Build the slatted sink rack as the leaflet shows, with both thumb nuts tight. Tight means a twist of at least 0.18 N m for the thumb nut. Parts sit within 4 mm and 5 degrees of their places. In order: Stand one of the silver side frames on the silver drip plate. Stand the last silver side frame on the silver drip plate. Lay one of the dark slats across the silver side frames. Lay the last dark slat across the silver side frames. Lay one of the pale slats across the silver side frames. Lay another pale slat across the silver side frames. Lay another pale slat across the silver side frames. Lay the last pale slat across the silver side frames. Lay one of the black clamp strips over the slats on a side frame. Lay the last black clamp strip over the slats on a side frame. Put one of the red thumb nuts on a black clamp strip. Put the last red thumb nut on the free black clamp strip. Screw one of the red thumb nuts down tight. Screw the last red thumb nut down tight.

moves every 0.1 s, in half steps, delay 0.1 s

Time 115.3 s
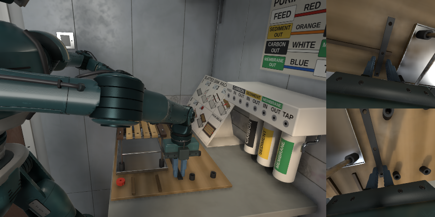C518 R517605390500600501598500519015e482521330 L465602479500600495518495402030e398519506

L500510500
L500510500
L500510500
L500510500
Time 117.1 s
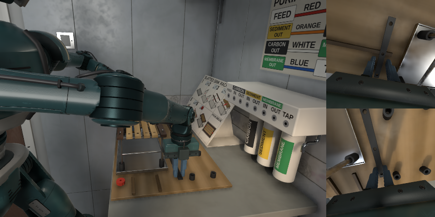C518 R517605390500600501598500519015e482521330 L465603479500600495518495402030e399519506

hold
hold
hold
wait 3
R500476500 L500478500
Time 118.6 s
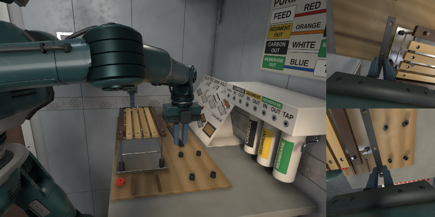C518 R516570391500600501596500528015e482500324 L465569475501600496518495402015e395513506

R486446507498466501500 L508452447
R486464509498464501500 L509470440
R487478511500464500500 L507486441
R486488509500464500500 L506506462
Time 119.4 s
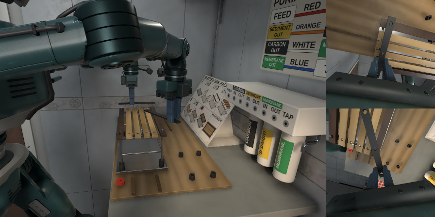C518 R510557394500600500571500571015e481495325 L467563460500600495518495402015e406517505

R486502509500464500500
R486500509500464500500
R486500509500466500500
R486500507500466500500
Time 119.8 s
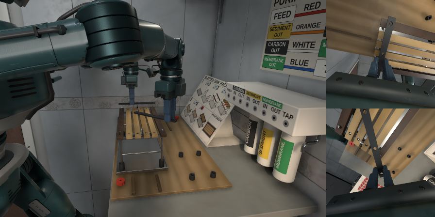C518 R507557396500600500548500588015e481496326 L467563460500600495518495402015e406517505

R487500506500464500500
R488500508500464500500
R486500509500464500500
R486502509500464500500
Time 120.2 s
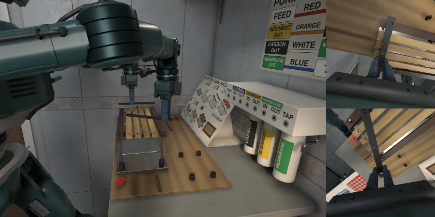C518 R504557398500600500523500597015e481496327 L467563460500600495518495402015e406517505

R486504509500464500500
R486508509498466501500
R486514509498468501500
R492526506500476500500
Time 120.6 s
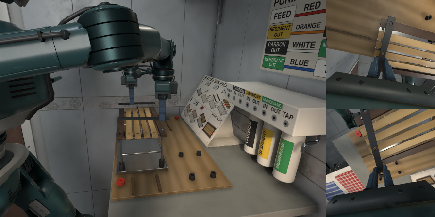C518 R501558400500600500492500600015e481498329 L467563460500600495518495402015e406517505

R496534502500486500500
R498522501500494500500
hold
R500500500
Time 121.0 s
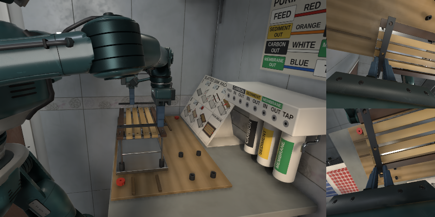C518 R500563401500600500482500598015e482500329 L467563460500600495518495402015e406517505

hold
hold
R499500498
R498502496503498501500
R499506498
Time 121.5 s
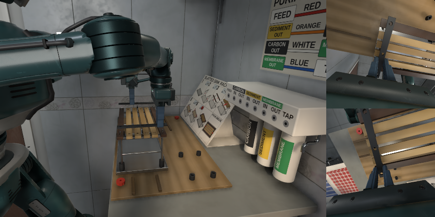C518 R500564401500600500482500598015e482501328 L467563460500600495518495402015e406517505

R500510500500500500500
R498510501
R498510501
R500510500
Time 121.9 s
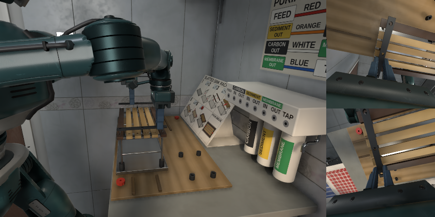C518 R500566401500600500482500598015e482502328 L467563460500600495518495402015e406517505

R502512499
R502512499
R500512500
R501512502
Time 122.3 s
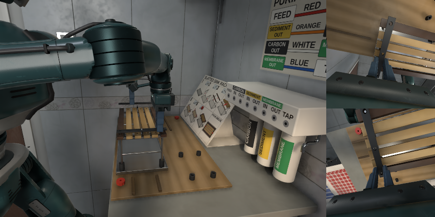C518 R500568400499600500482500598015e482503328 L467563460500600495518495402015e406517505

R503510501
R502506499
hold
hold
L502502499
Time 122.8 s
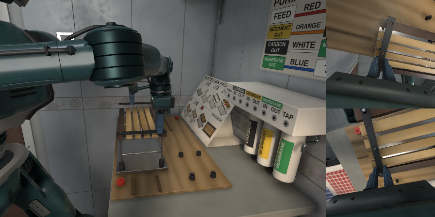C518 R500569401499600500482500598015e482504328 L467563460500600495518495402015e406517505

L504502498500502500500
L503504501
L501506502
L500510500
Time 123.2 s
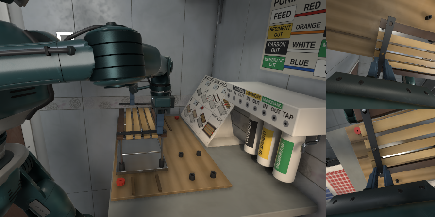C518 R500569401499600500482500598015e482504328 L467563460500600496517496402015e406518505

L502510499
L502510499
L500510500
L500510500
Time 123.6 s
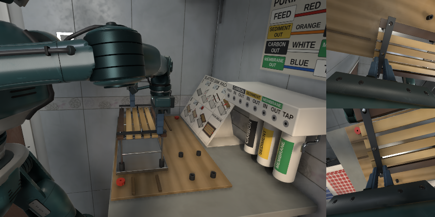C518 R500569400499600500482500598015e482504328 L467565460501600496517495402015e406518505

L501514502
L500510500
L500508500
L502510499
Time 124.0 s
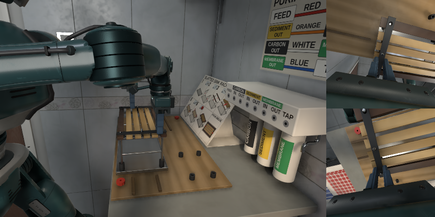C518 R500569401499600500482500598015e482504328 L467567460500600496517496402015e406518505

L500510500
L500508500
hold
hold
L500500500
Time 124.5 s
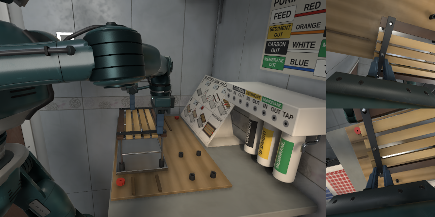C518 R500569401499600500482500598015e482504328 L467569460500600496517496402015e405519505

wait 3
R501502502502500499514 L500500500500500500514
R501502502502500499513 L500500500500500500513
hold
hold
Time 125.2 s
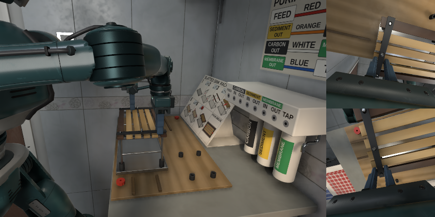C518 R500569401500600501482499598028e482504328 L467569460500600495517495402028e405519505

R501496497 L503494501
R501480497 L503476501
R496466497499498498511 L504464505500500500511
R484466490500492496500 L511468514
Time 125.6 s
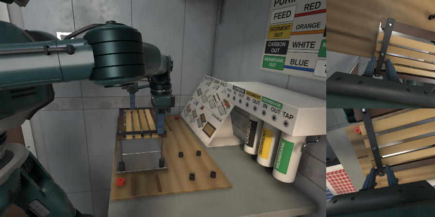C518 R500568400500600501482499598028e482503328 L468566460500600495517496402028e406518505

R472476478501486493500 L526480532
R457486463502480490500 L546490553501498497500
R444494454504474489500 L564498571502492495500
R439500452505470487500 L570504580504484489500
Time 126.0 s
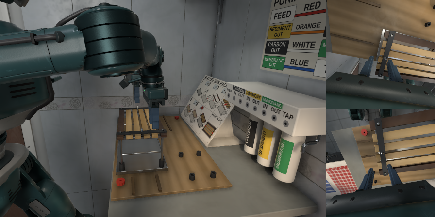C518 R492562394506600502470500595039e482497317 L475561469502600496519496402039e409519505

R439504452505470487500 L574508584506478486500
R442510455504472489500 L575514586508476485500
R449522458505474491500 L574522584508474485500
R454538465505476493500 L572532583508476485500
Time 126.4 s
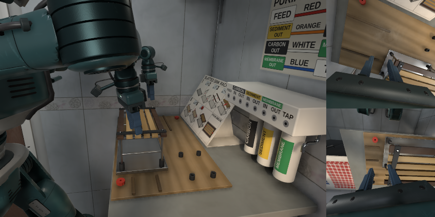C518 R480563385514599508451500587039e482495308 L490563485510599500532497405039e412520504

R461552470504480494500 L571540581508476485500
R469566477504486494500 L568546580509476487500
R476578483503488496500 L566554577510478488500
R483588488504492498500e504548500 L562562572512480488500e541518480
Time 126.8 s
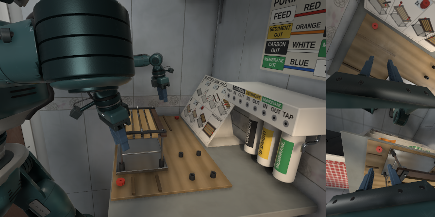C518 R471574379518597514439500579039e482501301 L505571503519598508548498412039e420524501

R489588492502494499500 L556568566510482488500
R494576496 L549568559509484491500
R499554498 L539568548508486494500
R500526500 L530560534506490495500
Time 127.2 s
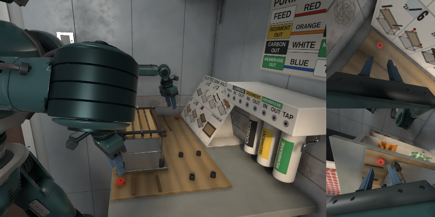C518 R468594377518597516435500576039e483513302 L519587519524595518561500421039e433530494

L519546522505494496500
L509524509
hold
hold
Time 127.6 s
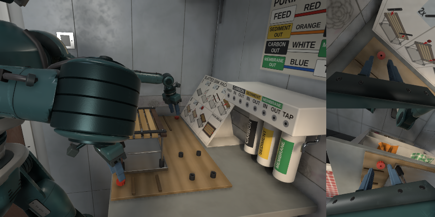C518 R468595377518597516435500576039e483514302 L522595523526594521564500423039e436533491

hold
R503514501 L506514504501498497500
R503528501 L511526508
R502530504 L512528507
